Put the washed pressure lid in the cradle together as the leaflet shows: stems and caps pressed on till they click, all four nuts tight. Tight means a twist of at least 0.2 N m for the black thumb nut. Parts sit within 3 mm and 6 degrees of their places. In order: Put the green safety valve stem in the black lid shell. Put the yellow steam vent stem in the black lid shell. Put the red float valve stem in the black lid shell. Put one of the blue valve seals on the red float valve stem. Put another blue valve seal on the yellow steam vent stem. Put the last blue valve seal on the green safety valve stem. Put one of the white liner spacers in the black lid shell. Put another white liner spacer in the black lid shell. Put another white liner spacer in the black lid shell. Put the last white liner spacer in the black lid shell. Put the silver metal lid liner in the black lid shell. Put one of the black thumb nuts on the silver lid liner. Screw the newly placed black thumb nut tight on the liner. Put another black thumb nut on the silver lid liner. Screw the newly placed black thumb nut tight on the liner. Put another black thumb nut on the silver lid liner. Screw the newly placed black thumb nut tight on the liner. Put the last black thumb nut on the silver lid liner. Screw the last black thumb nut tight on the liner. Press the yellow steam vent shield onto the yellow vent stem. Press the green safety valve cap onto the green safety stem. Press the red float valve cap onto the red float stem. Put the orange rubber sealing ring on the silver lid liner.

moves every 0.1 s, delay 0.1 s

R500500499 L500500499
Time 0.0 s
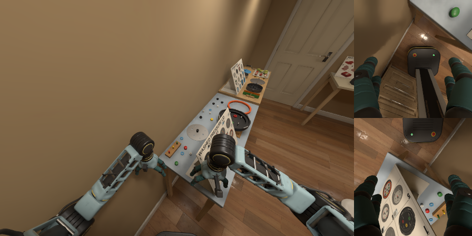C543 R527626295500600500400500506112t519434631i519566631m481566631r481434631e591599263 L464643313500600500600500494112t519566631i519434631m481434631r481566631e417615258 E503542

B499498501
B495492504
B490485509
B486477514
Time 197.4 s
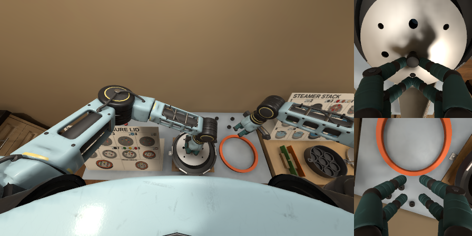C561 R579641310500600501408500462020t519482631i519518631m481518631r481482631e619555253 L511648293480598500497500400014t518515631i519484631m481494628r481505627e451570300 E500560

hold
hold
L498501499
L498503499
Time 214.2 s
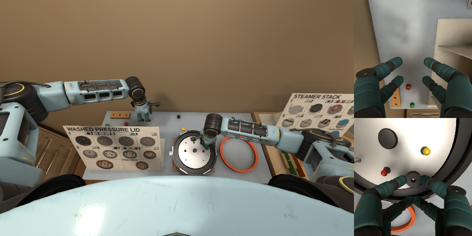C561 R536657303508600502470500596019t519483630i519519631m481505626r481495626e599585271 L453641335500600500496500400034t518525631i519475631m481475631r481525631e396557293 E500560

R499499494500541500500t500498500i500502500m500502500r500498500
R501498499500501500500t500496500i500504500m500504500r500496500
R502498505500463500500i500504500m500504500r500497500
R501499508501440500500m500503500
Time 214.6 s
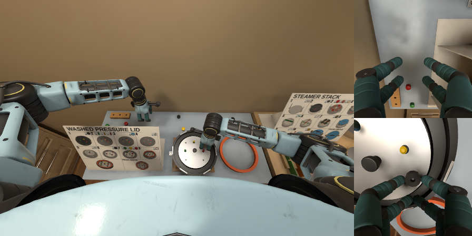C561 R535657300508600496536501593025t518480630i519521631m481507627r481492627e599588269 L453641335500600500496500400034t518525631i519475631m481475631r481525631e396557293 E500560

R499500510501431500500i500501500m500509502r500491502
R496499509500428500500m500511503r500489503
R494499508500427500500t500499501m500510503r500490503e501485514
R493499507500426500500m500507502r500493502
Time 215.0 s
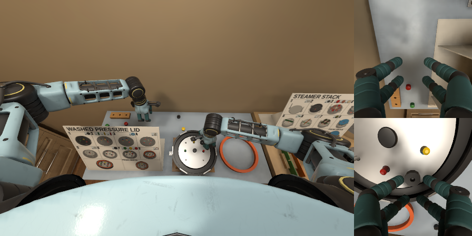C561 R535657304508600504459500591030t518478630i519524631m481515629r481484628e599584272 L453641335500600500496500400034t518525631i519475631m481475631r481525631e396557293 E500560

R492500505500426500500
R491500503500426500500t500499500m500503501r500497501
R490500501500429500500t500505500i500495500m500496501r500503501
R491501499500434500500m500496500
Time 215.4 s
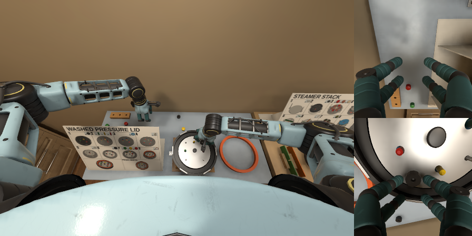C561 R533657306503600508406500535031t518477631i519524631m481522631r481478630e600579276 L453641335500600500496500400034t518525631i519475631m481475631r481525631e396557293 E500560

Rt500505500m500495500r500504500
R500501499500499500500i500499500m500498500e499498503
R505500500500537500500t500509496i500485495m500486495r500514495
R509500499500560500500t500518492i500471487m500474487r500526487
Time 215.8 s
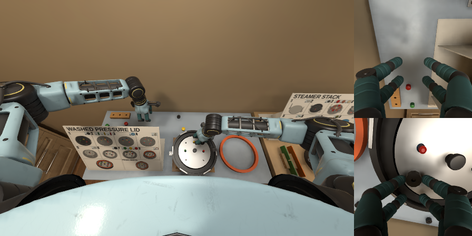C561 R530657306498600508404500473024t518481631i519522631m481518631r481481631e600577278 L453641335500600500496500400034t518525631i519475631m481475631r481525631e396557293 E500560

R510499497500570500500t500524488i500463480m500467480r500533481
R510499495500573500500i500465480m500478485r500522486
R508499493500573500500t500524488i500464479m500478486r500522486
R507499492500573500500t500524489i500465480r500521487e498511491
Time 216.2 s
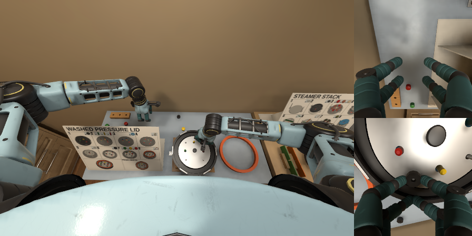C561 R533657305504600507412500547019t518483630i519518631m481505626r481495626e600581275 L453641335500600500496500400034t518525631i519475631m481475631r481525631e396557292 E500560

R505499490500574499500
R503499490500574499500
R501499489500571499500t500512495i500481492m500489494r500511494
R499499490501567500500t500500499i500501500m500501500r500501500
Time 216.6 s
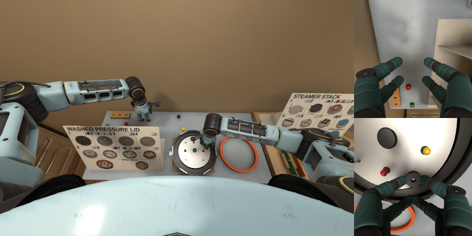C561 R536658303509600501481501598019t518483630i519518630m481504626r481494626e599585271 L453641335500600500496500400034t518525631i519475631m481475631r481525631e396557293 E500560

R499498493501541500500t500498500i500502500m500502500r500498500
R500497499500501500500t500497500i500504500m500504500r500496500
R500498505500463500500t500497500i500504500m500503500r500496500e501491510
R500499508500440500500e502486514
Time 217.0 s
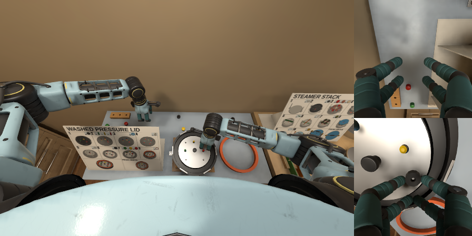C561 R536657300508600497536500593024t518481630i519520631m481507627r481492627e598589268 L453641335500600500496500400034t518525631i519475631m481475631r481525631e396557293 E500560

R499500509500431500500i500501500m500507501r500494501e502485514
R497499509500428500500m500510503r500491503e502486513
R495499507500427500500t501499500m500511503r500490503e501486512
R493499505500426500500t501499501m500508503r500492503e501487511
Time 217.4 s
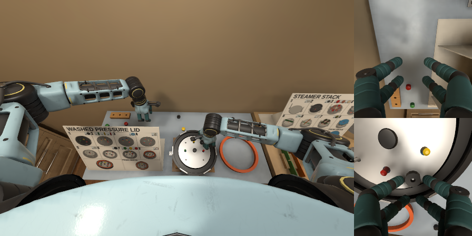C561 R535657304508600503458500591029t518478630i519523631m481514628r481486628e599584273 L453641335500600500496500400034t518525631i519475631m481475631r481525631e396557293 E500560

R491500504500426500500m500506502r500495502e500487511
R490500503500426500500r500497501e500487511
R490500501500429500500t500505500i500496500m500496500r500504500e499487511
R490500499500434500500m500496500r500504500
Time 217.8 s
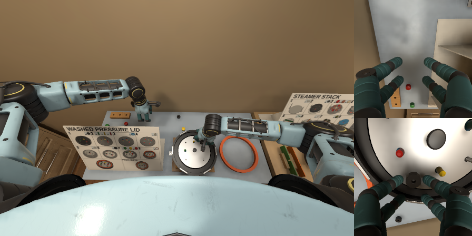C561 R532657306502600509403500525030t519477631i519523631m481522631r481478631e599579276 L453641335500600500496500400034t518525631i519475631m481475631r481525631e396557293 E500560

R492500498500449500500t500505500i500496500m500495500r500504500
R495500498500470500500t500501500i500499500m500499500r500501500
R498500498500487500500t500510496i500486495m500487495r500513495
Rt500518492i500473488m500475488r500525488
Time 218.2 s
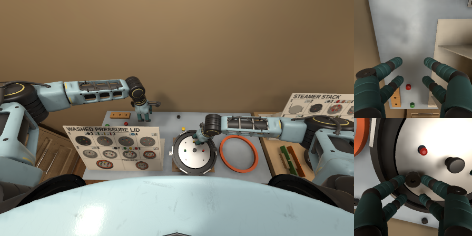C561 R529657306497600508407500464023t519481631i519520631m481518631r481482631e599576279 L453641335500600500496500400034t518525631i519475631m481475631r481525631e396557293 E500560

Rt500522489i500469484m500471484r500528484
Rt500519492i500472486m500483491r500517491
R501499499500511500500t499521490i500468482m500482489r500518489
R504499500500530500500t499522489i500467481m500481488r500519488
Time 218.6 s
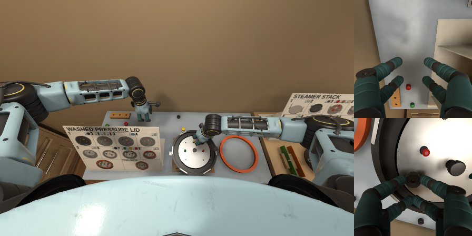C561 R529658306496600508409500458019t519483630i519518630m481505626r481495626e599576279 L453641335500600500496500400034t518525631i519475631m481475631r481525631e396557292 E500560

R507499501500550500500
R509499500500563500500
R510499498500570500500e499511492
R510499495500573500500e499511492
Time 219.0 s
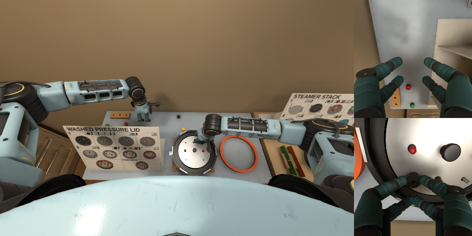C561 R531658306500600509400500506018t518483630i519518630m481505626r481495626e599579277 L453641335500600500496500400034t518525631i519475631m481475631r481525631e396557293 E500560

R509499493500574500500
R508499491500574500500
R506499489500574499500
R504499488500573499500
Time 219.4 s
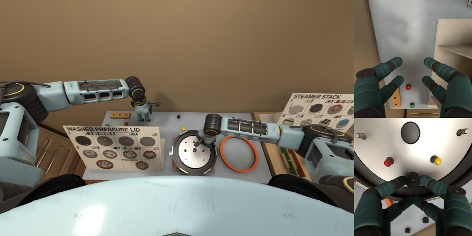C561 R534658305506600506432500574018t518483630i519518630m481505626r481495626e599583273 L453641335500600500496500400034t518525631i519475631m481475631r481525631e396557293 E500560

R502499488500571500500t500511496i500482493m500490495r500510495e498511490
R500499489500566500500t500499500i500499500m500501500r500501500
R500498492500541500500t500498500i500502500m500502500r500498500
R501498498500501500500t500496500i500504500m500504500r500496500
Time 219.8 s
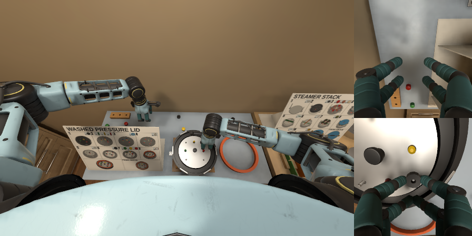C561 R536657301508600498523500597020t518482630i519519631m481506626r481494626e599587269 L453641335500600500496500400034t518525631i519475631m481475631r481525631e396557292 E500560

R502498503500463500500
R501499507500440500500t500499500
R499499509500430500500
R496499510500427500500
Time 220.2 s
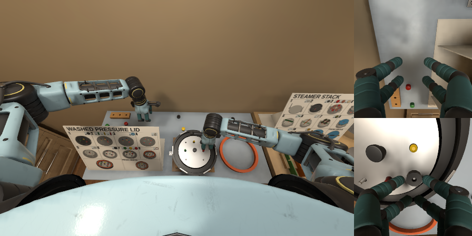C561 R536657301509600499511500599028t518479630i519523631m481509626r481491626e599586270 L453641335500600500496500400034t518525631i519475631m481475631r481525631e396557293 E500560

R494499509500427500500e501485514
R493499507500427500500t500499500i500499500m500507502r500493502e501484514
R492499505500427500500t500498500m500510503r500490503
R491499503500426500500t500498501i500500501m500510504r500489504
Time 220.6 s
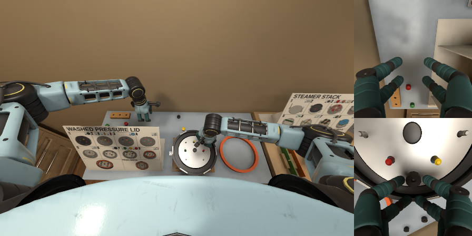C561 R534657305506600507423500564028t518479630i519523631m481511627r481489627e599581274 L453641335500600500496500400034t518525631i519475631m481475631r481525631e396557293 E500560

R490500500500429500500t501503501i500496500m500502503r500498503
R491501498500433500500r500500502
R494501498500459500500t500505500i500495500m500497501r500502501
R500500500500499500500t500499500i500495500m500497500r500503500
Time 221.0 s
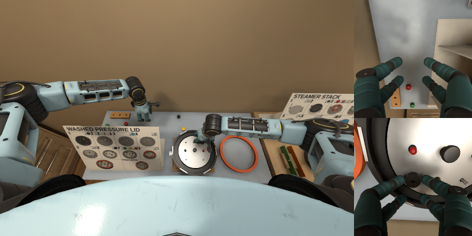C561 R531657306500600509400500493026t519479631i519521631m481519630r481481630e600577278 L453641335500600500496500400034t518525631i519475631m481475631r481525631e396557293 E500560

R505500501500537500500t500505498i500493498m500494498r500506498e499505497
R509500500500560500500t500515494i500479491m500480491r500520491e499509494
R510500498500570500500t500524489i500467482m500470482r500530483e499511492
R510500496500573500500t500524488i500465479m500473482r500527483e499512491
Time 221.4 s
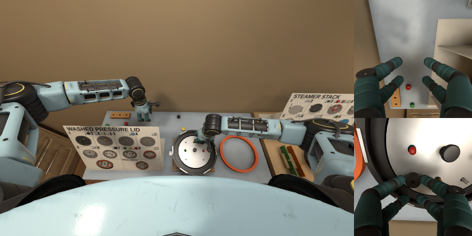C561 R531657306501600508400500506021t519481630i519518631m481510629r481489628e600578277 L453641335500600500496500400034t518525631i519475631m481475631r481525631e396557293 E500560

R509499494500574500500t500524489i500464479m500478486r500523486
R509499492500574499500t500522490r500522486
R507499491500574499500i500464478
R506499489500573499500i500464479
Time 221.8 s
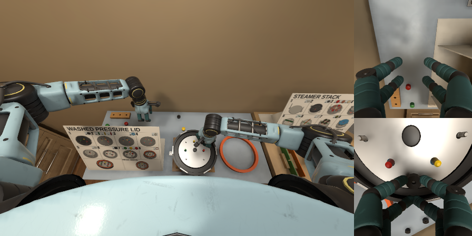C561 R535658304507600504441500581017t519485629i519518631m481505626r481495626e600583273 L453641335500600500496500400034t518525631i519475631m481475631r481525631e396557293 E500560

R504500488500571500500t500511496i500480492m500488494r500511494e499512489
R503500488500567500500t499500500i500501500m500500499r500501500
R503499492500541499500t500498500i500502500m500502500r500498500
R504498497500501499500t500496500i500503500m500504500r500496500
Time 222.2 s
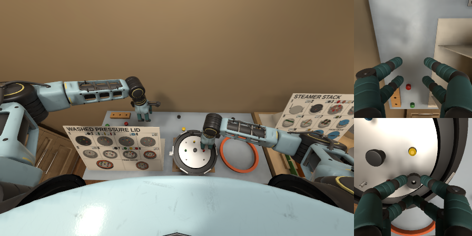C561 R535657301508600498523500597020t519484630i519520631m481506627r481494627e599587269 L453641335500600500496500400034t518525631i519475631m481475631r481525631e397557292 E500560

R504498503500463500500t500496500i500502500m500504500r500496500
R501498508500440500500i500501499m500503500
R498499510500430500500t500500499
R495499510500427500500t500501500m500505501r500495501e501485514
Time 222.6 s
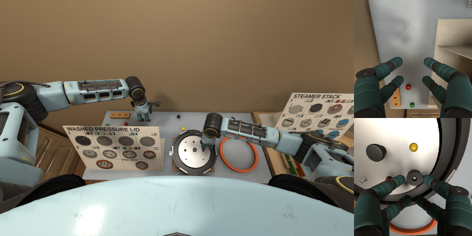C561 R536657302509600500501500600028t519479630i519524631m481510627r481490627e599586270 L453641335500600500496500400034t518525631i519475631m481475631r481525631e396557293 E500560

R494500508500427500500t500499500m500508502r500492502e501484514
R493500506500427500500t499498501m500509503r500490503
R492500504500427500500t499497501m500508503r500492503
R491499503500426500500m500506502r500494502
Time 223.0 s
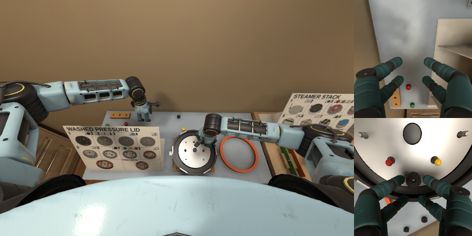C561 R534657305506600507423500564029t519479630i519524630m481517629r481483629e600581275 L453641335500600500496500400034t518525631i519475631m481475631r481525631e396557293 E500560

R490499501500429500500t500503501i500496501m500498502r500502502
R491500499500433500500m500497501r500503501
R493500498500448500500t500504500i500496500m500496500r500504500
R496500498500470500500t500501500i500499500
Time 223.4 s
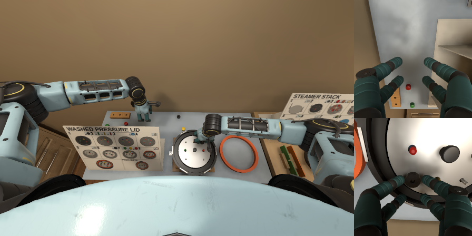C561 R530657306499600509401500484025t518480631i519521631m481519631r481481631e600578278 L453641335500600500496500400034t518525631i519475631m481475631r481525631e396557293 E500560

R498499499500488500500t500507497i500489496m500489496r500511496
Rt500514494i500478491m500479491r500521491
Rt500512495i500482493m500484493r500516493
R499499499t500511496m500492496r500508496
